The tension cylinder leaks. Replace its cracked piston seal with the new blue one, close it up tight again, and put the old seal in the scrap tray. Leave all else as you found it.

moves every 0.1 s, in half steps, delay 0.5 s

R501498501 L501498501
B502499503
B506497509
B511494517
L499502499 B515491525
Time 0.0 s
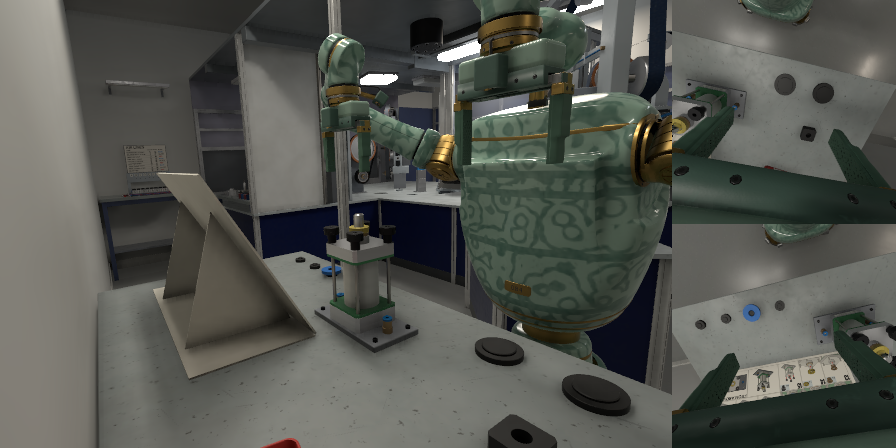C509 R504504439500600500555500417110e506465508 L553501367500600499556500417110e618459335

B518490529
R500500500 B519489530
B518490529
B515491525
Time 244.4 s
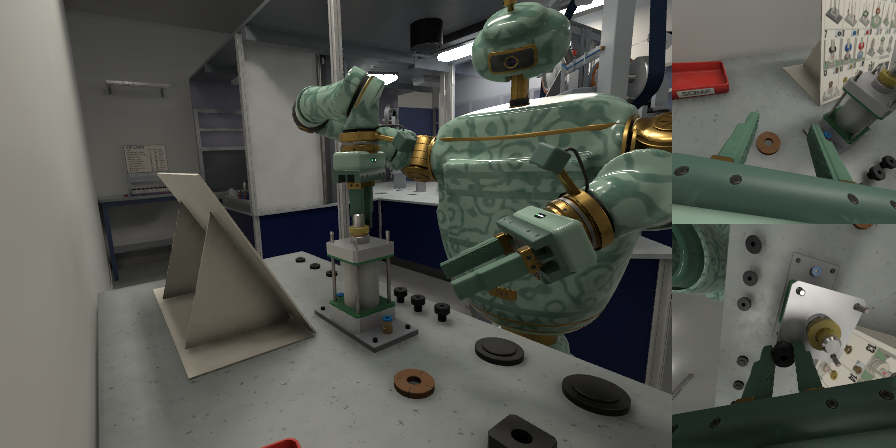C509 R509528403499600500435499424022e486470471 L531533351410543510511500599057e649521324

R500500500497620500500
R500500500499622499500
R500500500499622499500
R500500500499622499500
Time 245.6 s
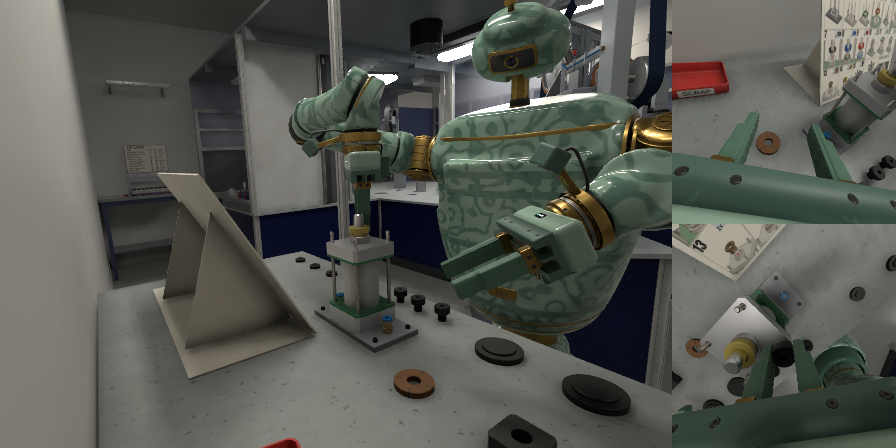C509 R509528403499600500515500599022e483478470 L531532351410543510511500599057e649521324

R501498501499570499500
R501498501499528499510
R501498501500506500509
hold
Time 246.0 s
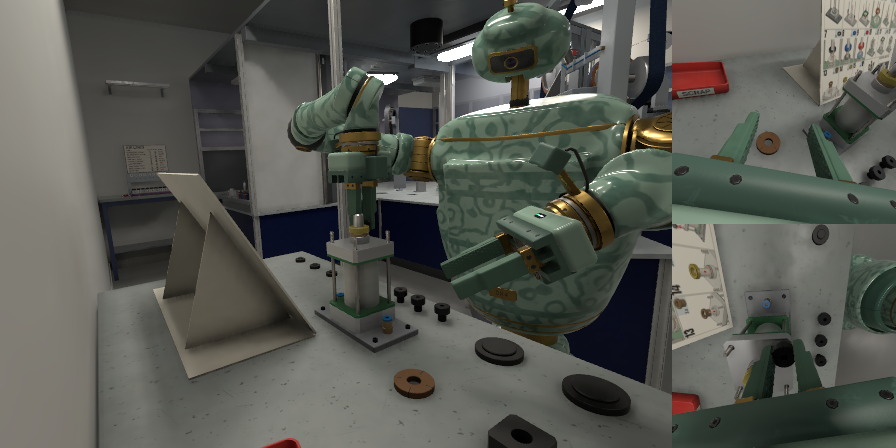C509 R509528403499600500585501552022e482481469 L531533351410543510511500599057e649521324

hold
R500500500499490499500
R500500500500450500500
R501500501500404500500
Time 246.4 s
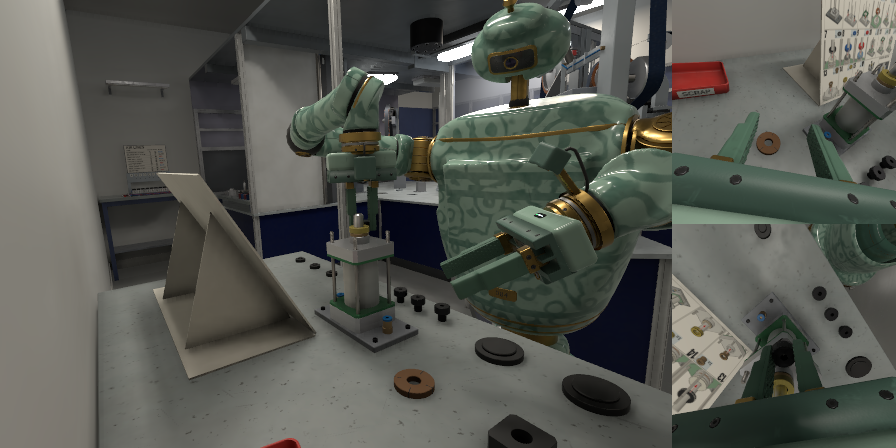C509 R509528403499600500599501512032e482483469 L531532351410543510511500599057e649521324

R501498501500380503500
R501498501500374503500
R501498501501376501500
R501500501500376500500
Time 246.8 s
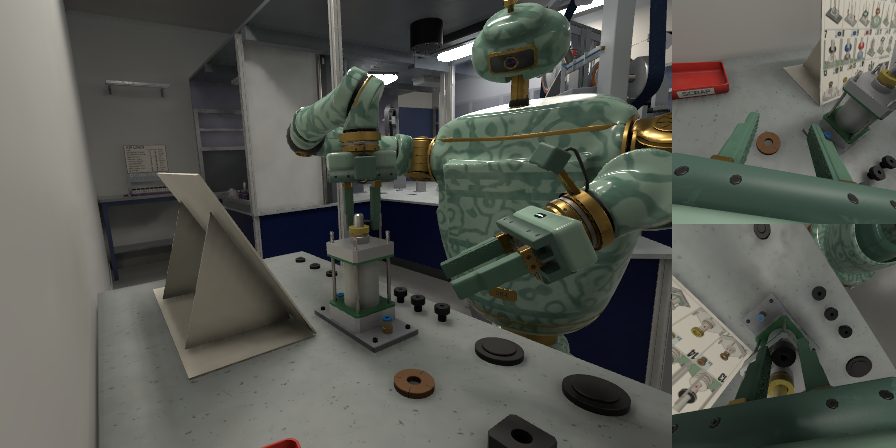C509 R509528403499600499599501514031e482483469 L531532351410543510511500599057e649521324

R500500500500376500500
R500498500501376501500
R500498500500376503500
R501498501499374501500
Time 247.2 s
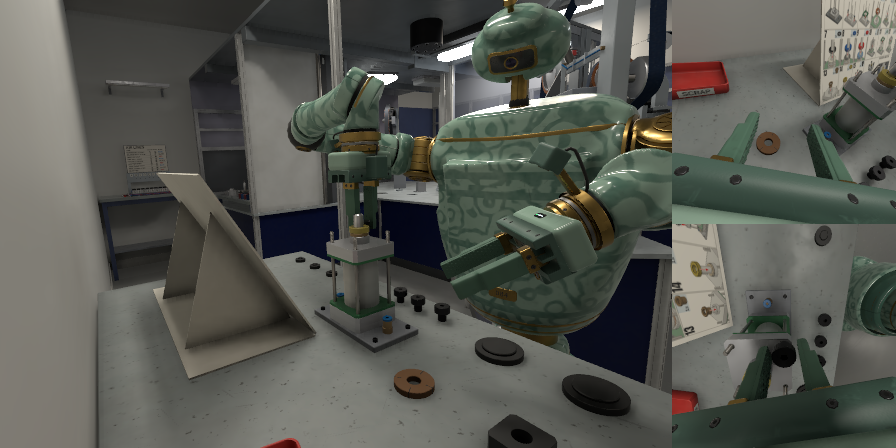C509 R509528403499600499552501585031e483478470 L531532351410543510511500599057e649521324

R500500503500376500500
R501500501501376501500
R500498500501378501500
R500498500501376501500
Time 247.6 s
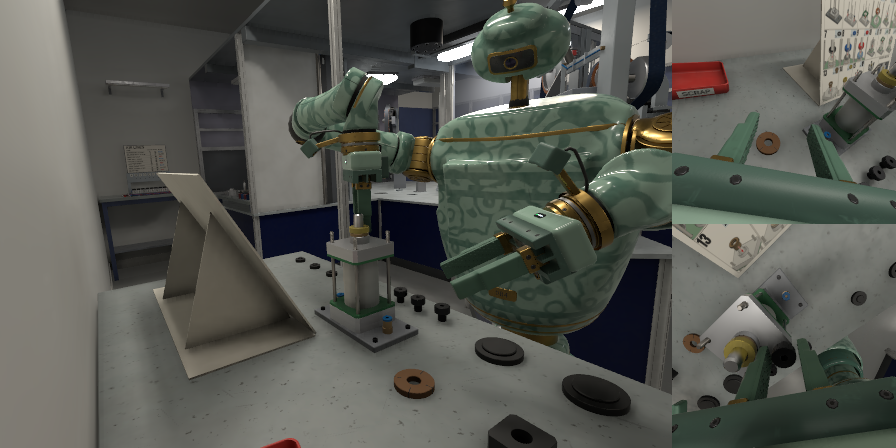C509 R509528403499600500477500597031e484476470 L530532351410543510511500599057e649521324

R500498500500376500500
R501498501500374500500
R501498501500374500500
R501500501501376501500
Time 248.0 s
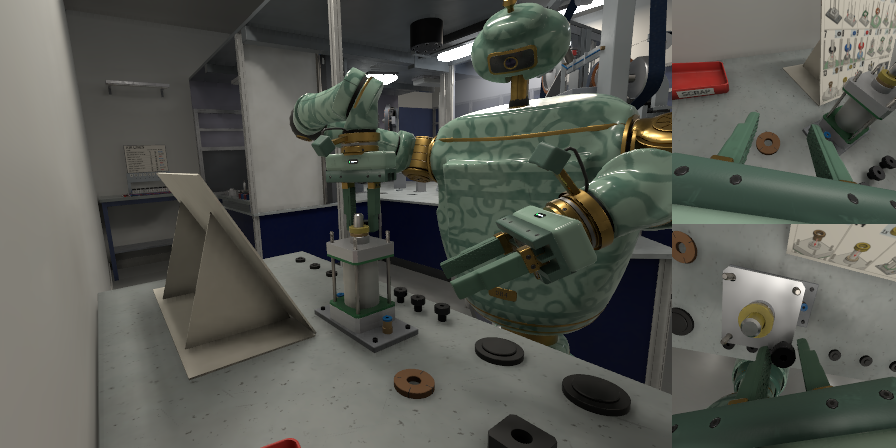C509 R509528403499600499405499532031e485473471 L530532351410543510511500599057e649521324

R500500500501376501500
R500498500500378500500
R501498501500374500500
R501500501500376500500
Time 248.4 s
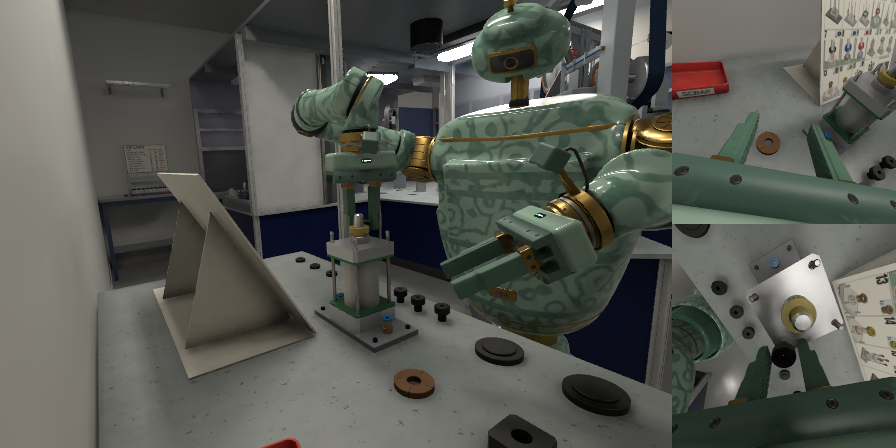C509 R509528403499600499416499446031e486470471 L531532351410543510511500599057e649521324

R501500501501374501500
R500498500501380501500
R500498500501398501500
R501500501500426500469
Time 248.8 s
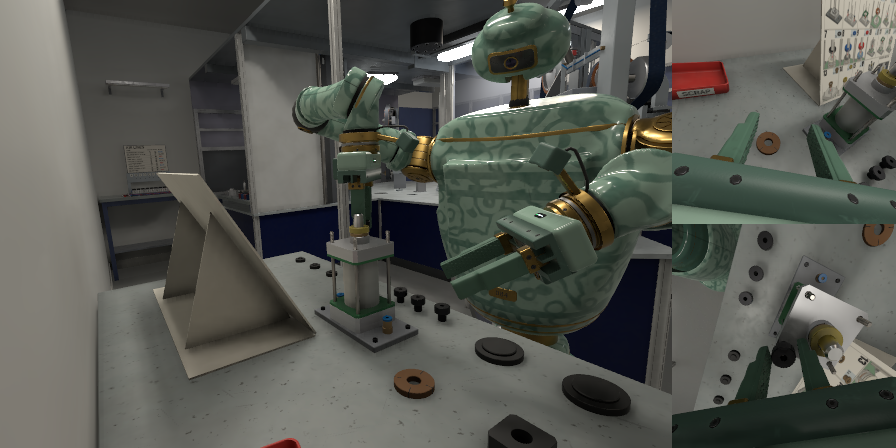C509 R509528403499600500479499402031e486469471 L531532351410543510511500599057e649521324

R501500501500458500500
hold
hold
hold
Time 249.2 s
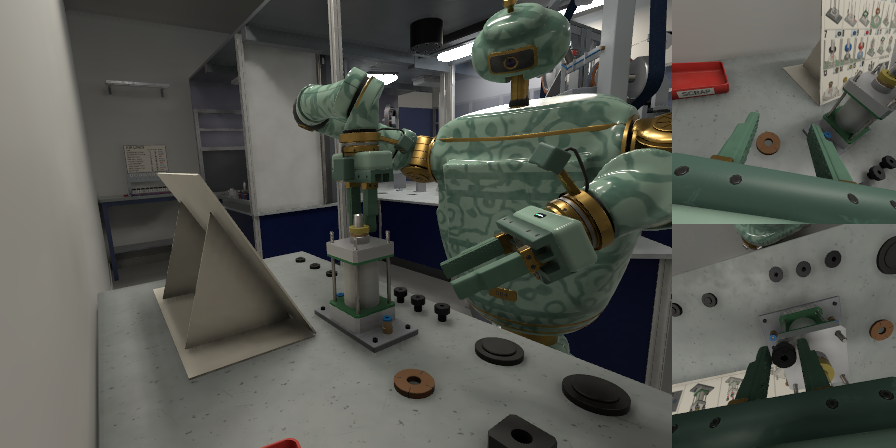C509 R509528403499600500569500428031e487467471 L531532351410543510511500599057e649521324

hold
R501498501500548500500
R501498501500596500500
R501498501499618499500e500500500
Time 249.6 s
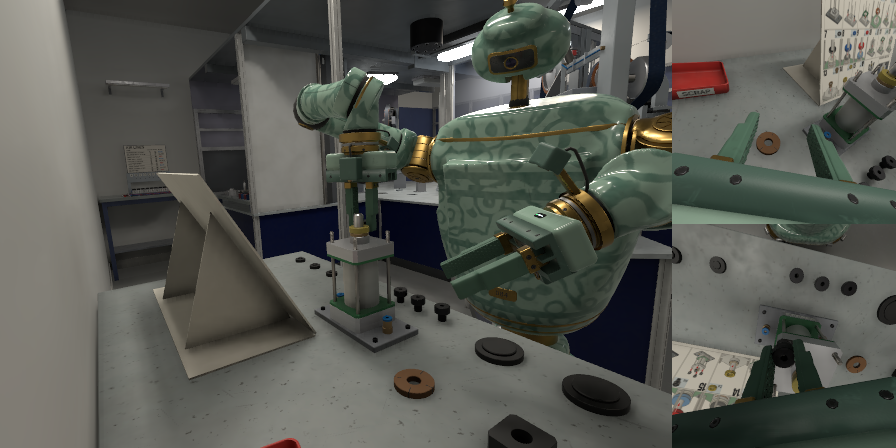C509 R509528403499600499586501449022e487467471 L531532351410543510511500599057e649521324

R501498501499618499500
R501498501499620499500
R501498501499620499500
R500498500497620500500
R500498500497618500500
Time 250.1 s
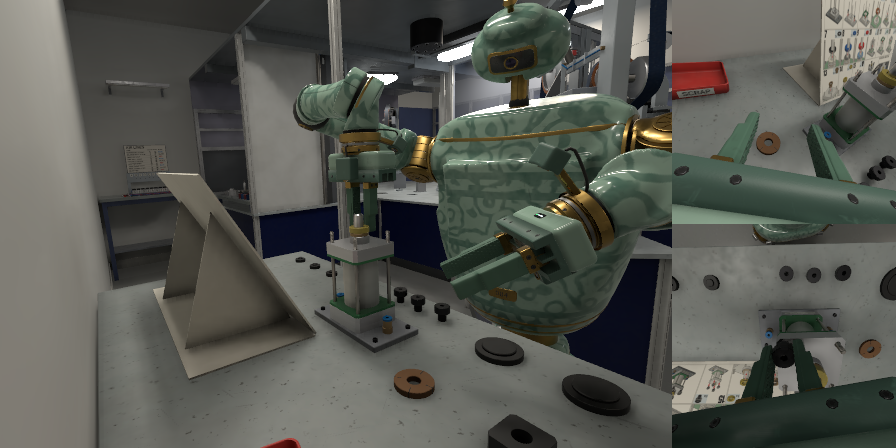C509 R509528403499600500556500417022e487468471 L530533351410543510511500599057e649521324

R500498500497620500500
R501498501497620500500
R501498501497620500500
R501498501497620500500
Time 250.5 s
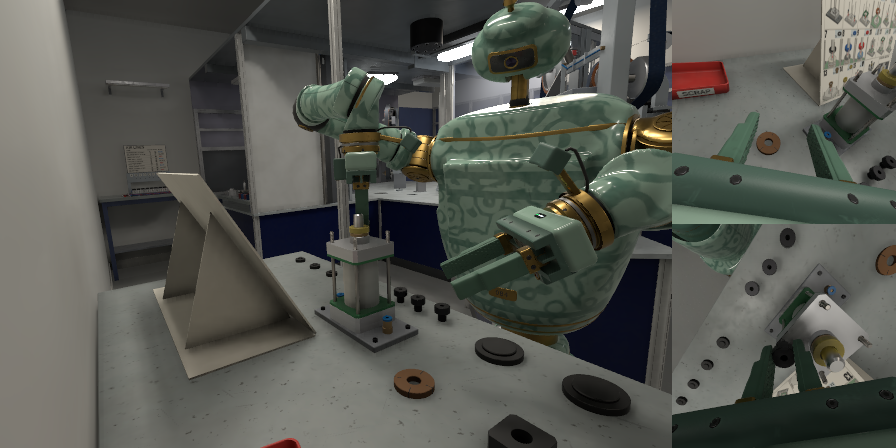C509 R509528403499600500473500404022e486469471 L531533350410543510511500599057e649521324

R501498501497618500500
R501498501497620500500
R501498501497622500500
R501498501499622499500
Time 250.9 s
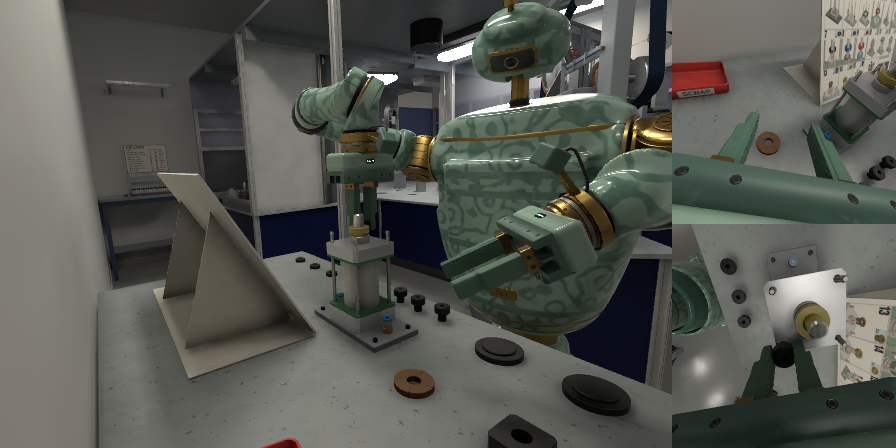C509 R509528403499600500415499448022e486470471 L531532351410543510511500599057e649521324

R501498501499620499500
R501498501499618499500
R501498501499620499500
R501498501499620499500
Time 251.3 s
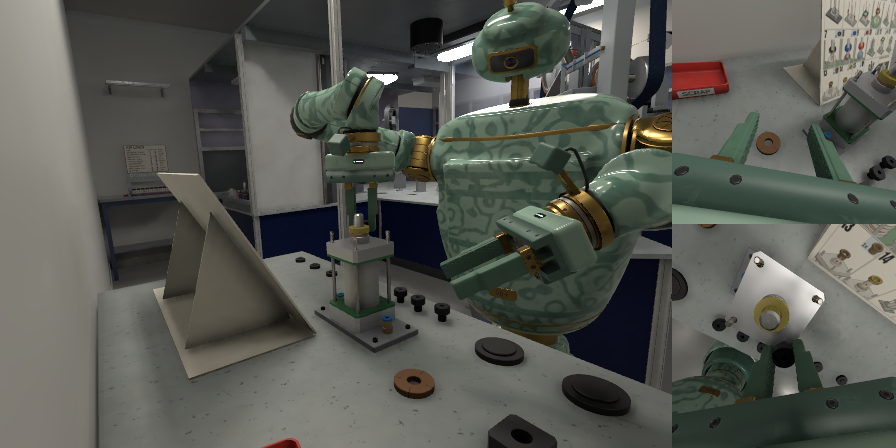C509 R509528403499600500409499542022e484473471 L530533350410543510511500599057e649521324

R501498501497622497500
R501498501496620498500
R501498501497620500500
R501498501499618499500
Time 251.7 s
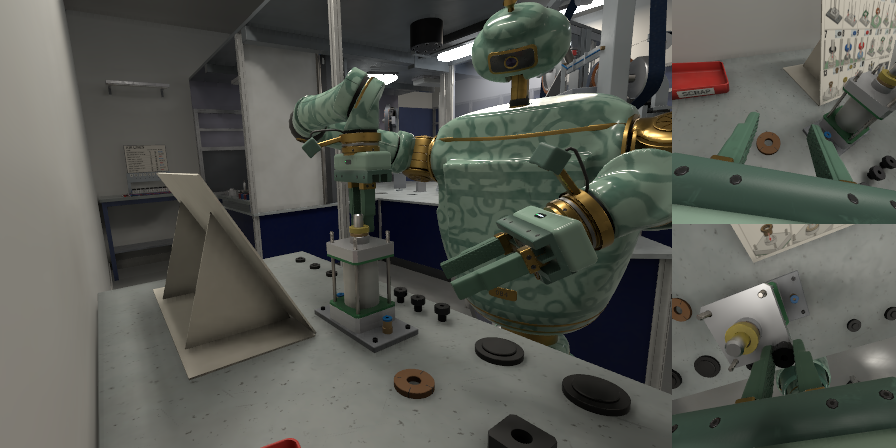C509 R509528403498600500462500593022e484476470 L530533350410543510511500599057e649521324

R501498501499618499500e497510500
R501498501499614499500
R501498501499572499500
R501498501499528499510
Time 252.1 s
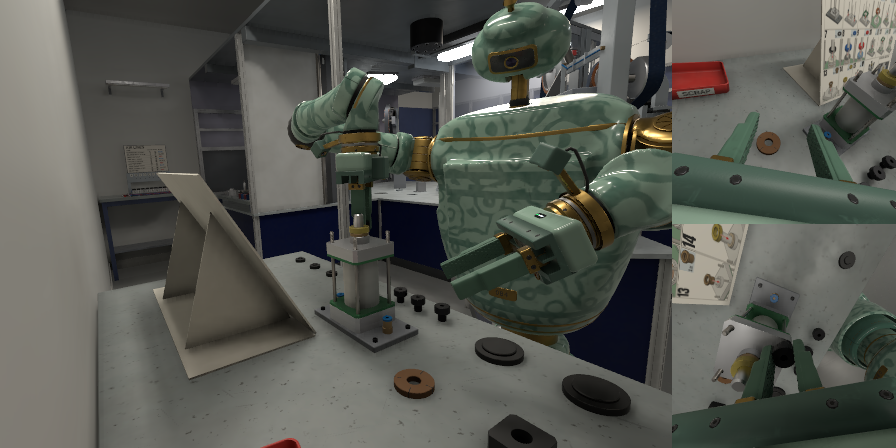C509 R509528403499600500547501588022e483479470 L531533350410543510511500599057e649521324

R501498501500504500509
R500500500500492500500
R500500500500454500500
R501498501500414500500
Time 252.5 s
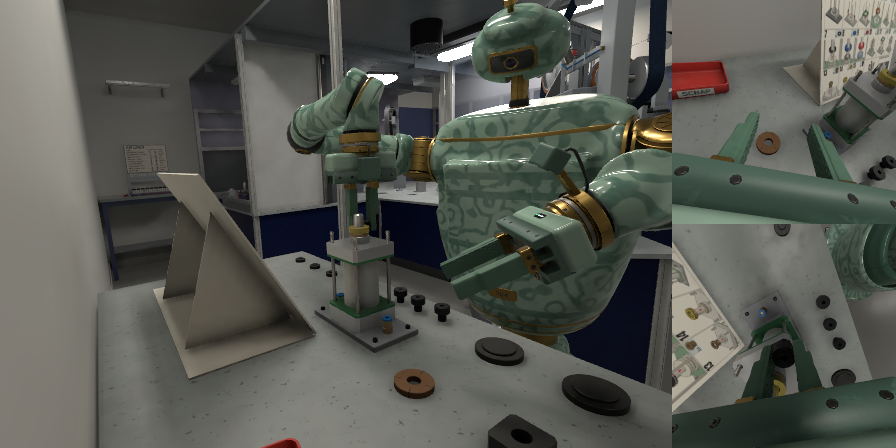C509 R509528403499600500599501517022e482482469 L531533350410543510511500599057e649521324

R501498501499390501500
R501498501499386501500
R500500500501386501500
R500500500501388501500
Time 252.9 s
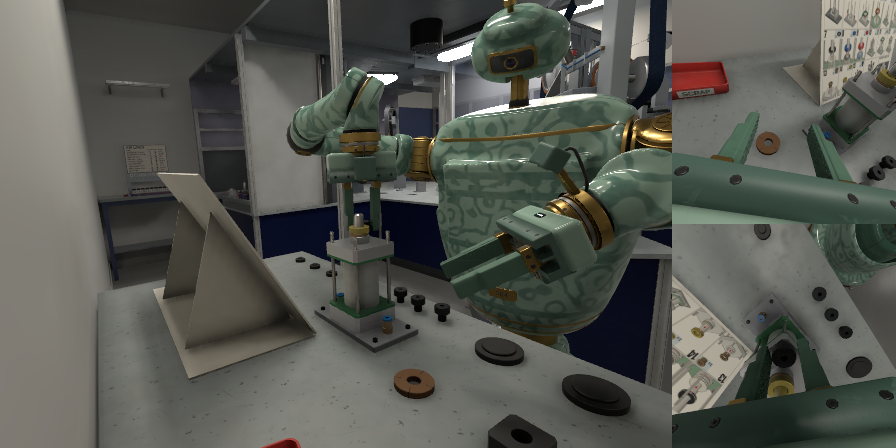C509 R509528403499600500599501514031e482482469 L531532351410543510511500599057e649521324

R501498501501388501500
R501498501499386501500
R501498501499388501500
R500500500501386501500
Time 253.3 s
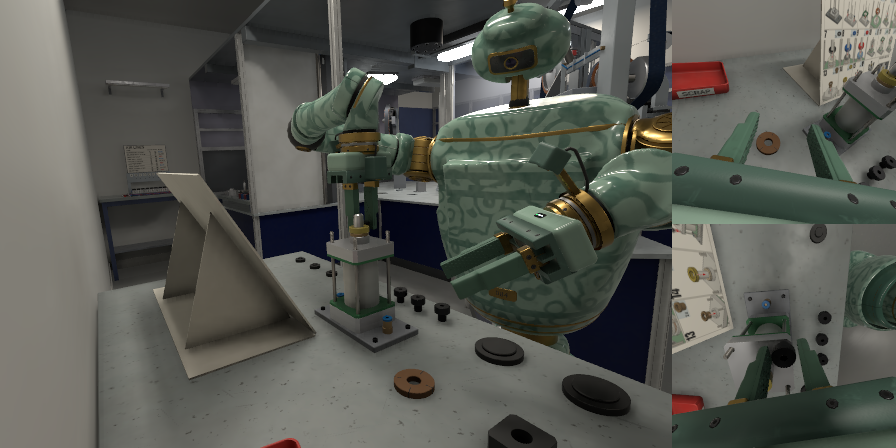C509 R509528403499600499566501575031e483479470 L531532351410543510511500599057e649521324

R500498500501386501500
R501498501500392500500
R501498501500410500500
R501500501500432500469
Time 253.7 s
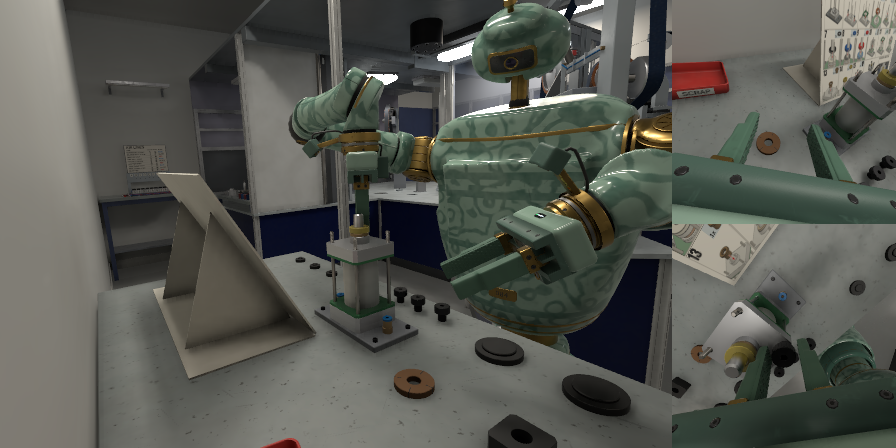C509 R509528403499600499492501600031e484476471 L531532351410543510511500599057e649521324

R500500500500464500500
R500498500499488501500
hold
R500498500500500500500
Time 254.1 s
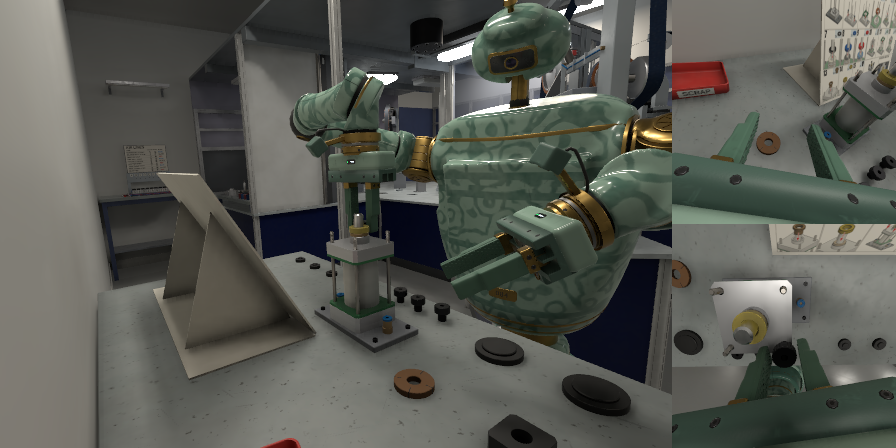C509 R509528403499600499417500555031e484473471 L531532351410543510511500599057e649521324

hold
hold
R500498500500548500500
R500498500500598500500
